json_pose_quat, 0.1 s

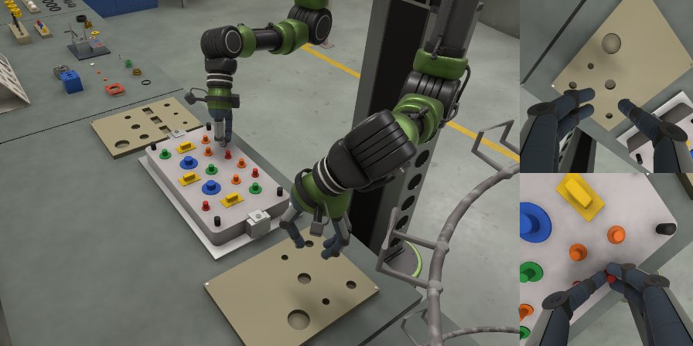R 438 -94 61, -4 -5 -100, -63 -77 6, 0, tips 0 -8 145, 12 8 146, -12 10 146. L 502 335 115, 0 0 -100, 65 -76 0, 29, tips 0 24 145, 12 -23 147, -12 -23 146. Base. Camera 849 680 668, -43 -64 -64, -83 56 0
{"right": {"position": [0.438, -0.094, 0.061], "rotation": [0.029, 0.941, -0.336, -0.009], "gripper": 0.000, "thumb": [0.000, -0.008, 0.145], "index": [0.012, 0.008, 0.146], "middle": [-0.012, 0.010, 0.146]}, "left": {"position": [0.502, 0.335, 0.115], "rotation": [0.000, 0.938, 0.346, 0.001], "gripper": 0.029, "thumb": [0.000, 0.024, 0.145], "index": [0.012, -0.023, 0.147], "middle": [-0.012, -0.023, 0.146]}, "base": [0.000, 0.000, 0.000]}

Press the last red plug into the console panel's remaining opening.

{"right": {"position": [0.437, -0.094, 0.048], "thumb": [0.000, -0.006, 0.144], "index": [0.012, 0.006, 0.146], "middle": [-0.012, 0.009, 0.146]}, "left": {"thumb": [0.000, 0.023, 0.145], "index": [0.012, -0.024, 0.146], "middle": [-0.012, -0.022, 0.146]}}
